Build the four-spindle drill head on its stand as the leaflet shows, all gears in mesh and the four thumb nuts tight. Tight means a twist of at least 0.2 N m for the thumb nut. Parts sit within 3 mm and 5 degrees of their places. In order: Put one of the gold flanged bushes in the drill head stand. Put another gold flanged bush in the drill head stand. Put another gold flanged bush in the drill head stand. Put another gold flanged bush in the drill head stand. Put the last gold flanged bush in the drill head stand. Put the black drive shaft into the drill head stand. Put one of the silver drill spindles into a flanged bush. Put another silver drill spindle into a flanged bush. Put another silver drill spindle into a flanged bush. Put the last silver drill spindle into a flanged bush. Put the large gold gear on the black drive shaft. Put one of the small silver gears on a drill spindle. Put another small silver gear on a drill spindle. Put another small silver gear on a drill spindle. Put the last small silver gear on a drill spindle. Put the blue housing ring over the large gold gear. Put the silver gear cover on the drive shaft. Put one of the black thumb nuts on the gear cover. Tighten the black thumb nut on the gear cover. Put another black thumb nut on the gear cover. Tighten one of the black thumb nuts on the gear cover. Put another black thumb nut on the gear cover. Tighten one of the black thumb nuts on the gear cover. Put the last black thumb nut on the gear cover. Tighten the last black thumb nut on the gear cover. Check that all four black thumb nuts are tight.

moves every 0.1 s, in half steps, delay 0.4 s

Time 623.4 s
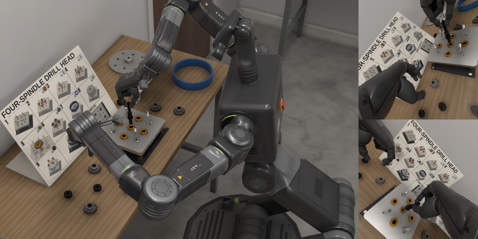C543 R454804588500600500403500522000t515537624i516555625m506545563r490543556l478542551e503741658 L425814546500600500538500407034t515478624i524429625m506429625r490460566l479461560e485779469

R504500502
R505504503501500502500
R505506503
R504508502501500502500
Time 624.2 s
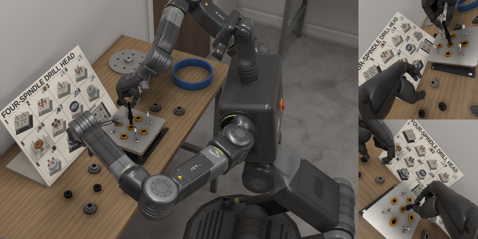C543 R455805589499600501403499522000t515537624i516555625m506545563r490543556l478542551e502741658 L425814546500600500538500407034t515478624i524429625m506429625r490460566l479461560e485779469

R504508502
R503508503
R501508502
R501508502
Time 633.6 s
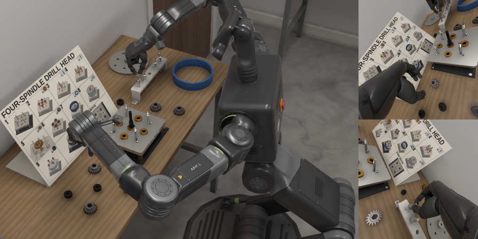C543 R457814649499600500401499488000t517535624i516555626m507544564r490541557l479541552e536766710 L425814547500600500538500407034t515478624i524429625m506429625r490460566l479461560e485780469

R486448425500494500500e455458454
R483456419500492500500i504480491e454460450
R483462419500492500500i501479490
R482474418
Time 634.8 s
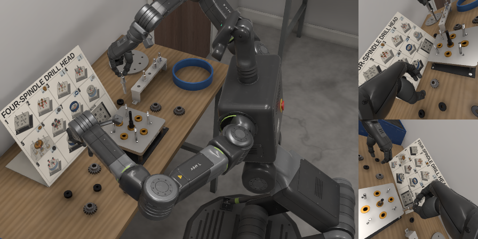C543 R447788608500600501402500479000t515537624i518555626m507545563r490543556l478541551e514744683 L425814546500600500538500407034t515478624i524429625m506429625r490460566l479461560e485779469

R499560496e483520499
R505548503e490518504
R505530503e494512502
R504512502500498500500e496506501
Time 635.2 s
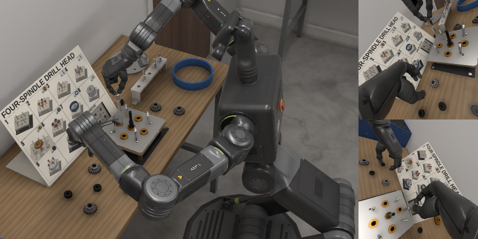C543 R444796594499600500403500478000t515537624i518555626m507545563r490543556l478541551e506744671 L425814546500600500538500407034t515478624i524429625m506429625r490460566l479461560e485779469

Re497502500
Rt505520492
hold
hold
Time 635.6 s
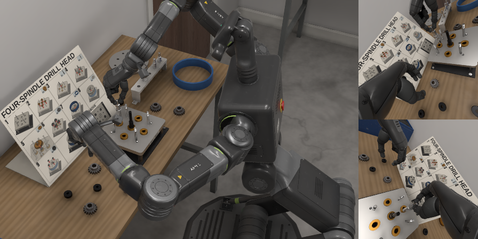C543 R444806594499600500403499478000t515537624i518555626m507545563r490543556l478541551e504747671 L425814546500600500538500407034t515478624i524429625m506429625r490460566l479461560e485779469

R501498502
hold
R503498503
hold
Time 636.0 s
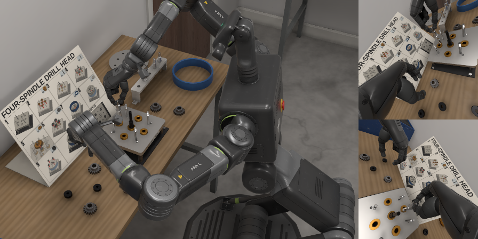C543 R444806594499600500403499477000t516537624i518555626m507545563r490543556l478541551e503747671 L425814546500600500538500407034t515478624i524429625m506429625r490460566l479461560e485779469

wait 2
R503498500500500506500
R503500500498500510500
R504500502498500510500
R503500503499500508500t506520492
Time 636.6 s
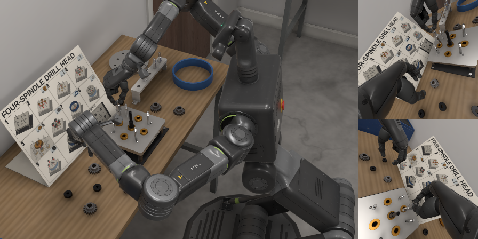C543 R444806594499600500403500477000t516537624i518555626m507545563r490543556l478541551e503747671 L425814546500600500537500407034t515478624i524429625m506429625r490460566l479461560e485779469

R503500503
hold
hold
hold
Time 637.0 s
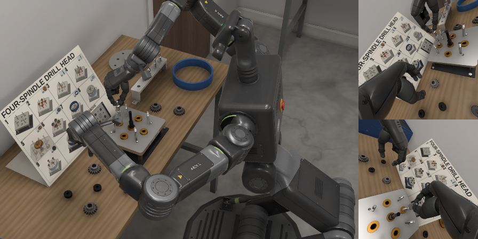C543 R444806594494600499403494477000t516537624i518555626m507545563r490543556l478541551e504747672 L425814546500600500538500407034t515478624i524429625m506429625r490460566l479461560e485779469

Rt501520492
hold
hold
hold
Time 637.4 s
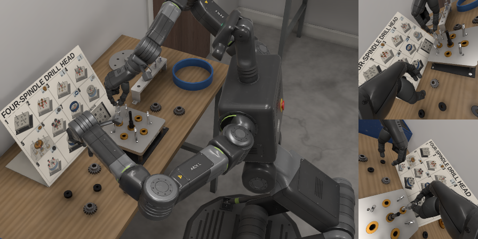C543 R444807594493600499403493477000t520536624i518555626m507545563r490543556l478541551e504747672 L425814546500600500538500407034t515478624i524429625m506429625r490460566l479461560e485779469

R503498503501500502500t501519493i502481492
R502498506t500516494i501483493
R501498507503500500500t500515495i503486495
Rt500513495
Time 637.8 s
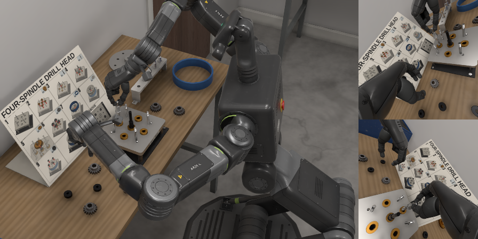C543 R444807594493600499403493477000t519536624i518555626m507545563r490543556l478541551e504747672 L425814546500600500538500407034t515478624i524429625m506429625r490460566l479461560e485779469

Rt499512496i502487495
hold
Rt499511496
Ri502488495
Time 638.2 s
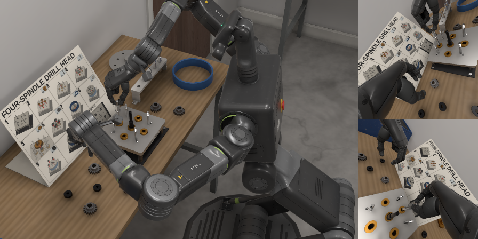C543 R444807595492600501403493477000t519537624i517555626m507545563r490543556l478541551e504747672 L425814546500600500538500407034t515478624i524429625m506429625r490460566l479461560e485779469

hold
Ri502489496
hold
R504498502t499511497
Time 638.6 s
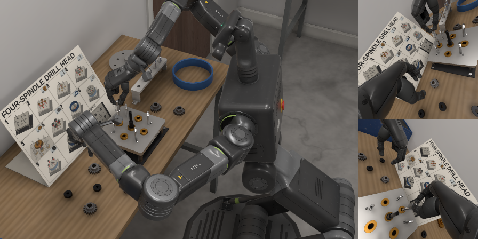C543 R444807595492600501403493477000t518536624i516555626m507545563r490543556l478541551e504747672 L425814546500600500538500407034t515478624i524429625m506429625r490460566l479461560e485779469

hold
hold
hold
hold
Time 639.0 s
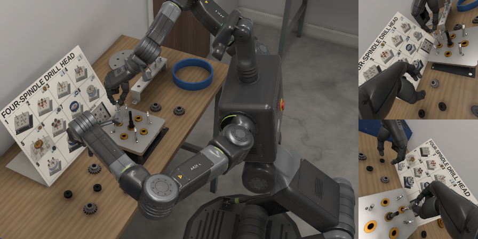C543 R444807595492600501403493477000t518536624i516555626m507545563r490543556l478541551e504747672 L425814546500600500538500407034t515478624i524429625m506429625r490460566l479461560e485779469

hold
hold
hold
hold
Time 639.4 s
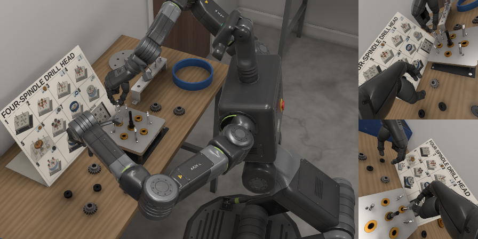C543 R444807595492600501403493477000t517536624i516555626m507545563r490543556l478541551e504747672 L425814546500600500538500407034t515478624i524429625m506429625r490460566l479461560e485779469

hold
R503496500
R503498497
R503498495t499511496
hold
R503500500
R503504500
R503506500
R503504500
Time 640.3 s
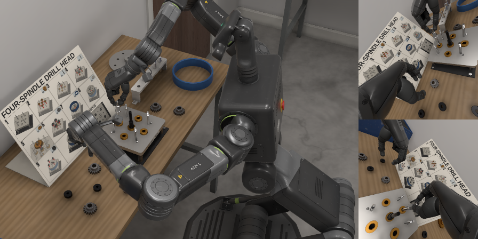C543 R444807594492600501403493477000t516536624i516555626m507545563r490543556l478541551e504747671 L425814546500600500538500407034t515478624i524429625m506429625r490460566l479461560e485779469

R503504500
R503506500
R504508502
R504508502
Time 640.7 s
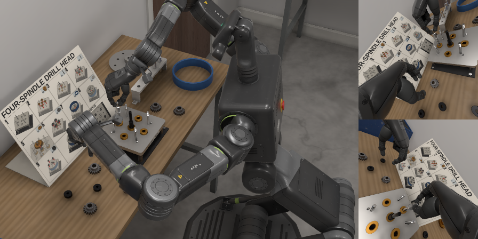C543 R444808594492600501403493477000t515536624i516555626m507545563r490543556l478541551e504747671 L425814546500600500538500407034t515478624i524429625m506429625r490460566l479461560e485779469

R503508503
R501510502
R501510502
R501510502
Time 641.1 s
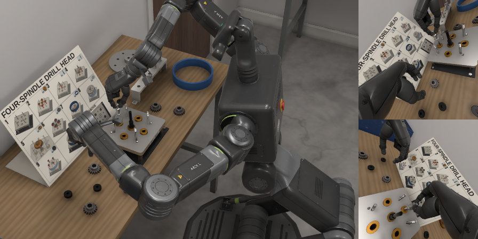C543 R444810594492600501403493477000t515536624i516555626m507545563r490543556l478541551e503748671 L425814546500600500538500407034t515478624i524429625m506429625r490460566l479461560e485779469

R500508503
R500508503
R501508502
R501510502
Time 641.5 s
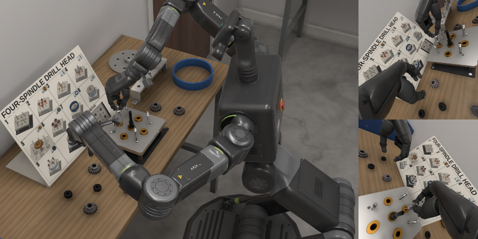C543 R444813594492600501403493477000t515536624i516555626m507545563r490543556l478541551e502749671 L425814546500600500538500407034t515478624i524429625m506429625r490460566l479461560e485779469

R501510502
R503508503
R504508502
R503508500e498498494
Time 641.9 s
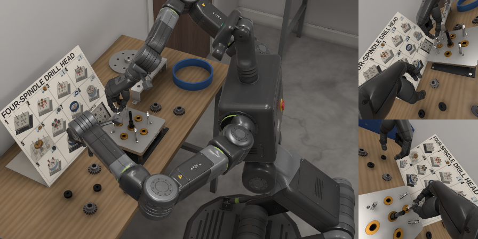C543 R443815594492600501403493477000t515536624i516555626m507545563r490543556l478541551e502750671 L425814546500600500538500407034t515478624i524429625m506429625r490460566l479461560e485779469

R503510500
R501508502
R503506503
hold
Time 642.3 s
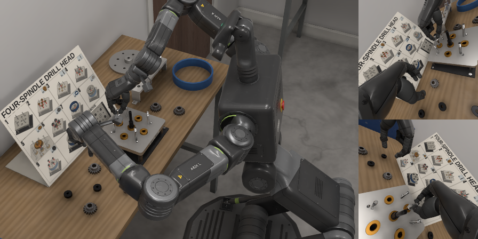C543 R443818594493600501403493477000t515536624i516555626m507545563r490543556l478541551e501751671 L425814546500600500538500407034t515478624i524429625m506429625r490460566l479461560e485779469

hold
hold
R503498500
R503500500t500508498i501491497
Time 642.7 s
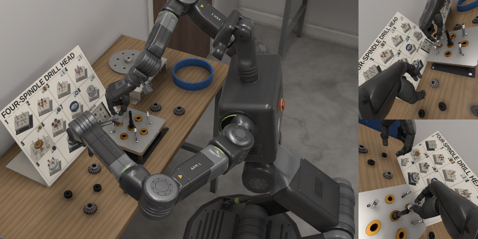C543 R443820594492600501403493477000t515536624i516555626m507545563r490543556l478541551e500751671 L425814546500600500538500407034t515478624i524429625m506429625r490460566l479461560e485779469

R501502502t500503499i500497499
Rt500499500i500501500
Rt500499500
Rt500498500i500502500
Rt500498500i500502500
